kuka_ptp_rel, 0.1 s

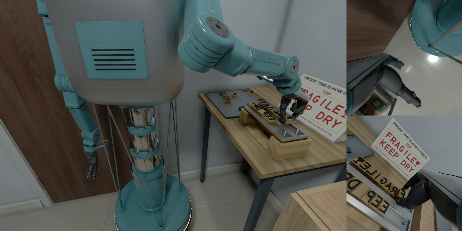R joints -66 -5 60 119 38 -40 27, -67 -565 910, -1 0 -100, 28 -96 0, 13, tips 15 27 124, 15 65 125, 7 45 63. L joints -10 4 -8 24 -7 -31 28, -74 279 542, -82 -3 -57, -54 -29 79, 96, tips 15 12 123, 21 -106 124, 4 -106 125. Torso joints 418. Base. Camera -648 -204 1268, 85 8 -52, 8 -100 -3

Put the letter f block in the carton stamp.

R: PTP_REL {A1 -0.18, A2 0.31, A3 -0.61, A4 -0.35, A5 -0.53, A6 0.55, A7 0.67}
R: GRIP(0.0)
L: PTP_REL {A1 0.35, A2 -0.06, A3 -0.02, A4 -0.74, A5 -0.08, A6 0.37, A7 0.09}
